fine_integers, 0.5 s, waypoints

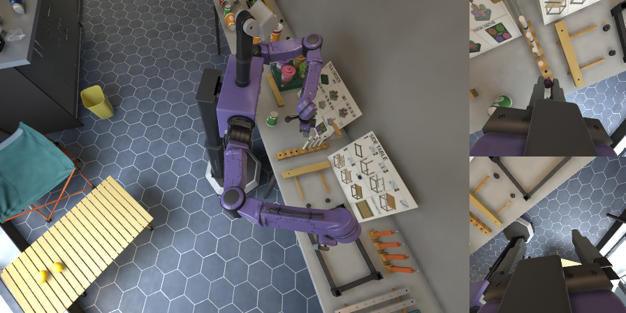R 412 -573 432, 0 0 -100, 0 -100 0, 94. L 413 -47 255, 31 -5 -95, -15 -99 0, 16. Base. Camera 131 -691 1264, -7 40 -91, 99 17 0
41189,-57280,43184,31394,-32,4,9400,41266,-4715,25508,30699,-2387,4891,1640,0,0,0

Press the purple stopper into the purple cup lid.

41193,-57242,43195,31393,-32,2,9400,45481,15247,24813,30434,-3929,4868,890,5,-2,-2
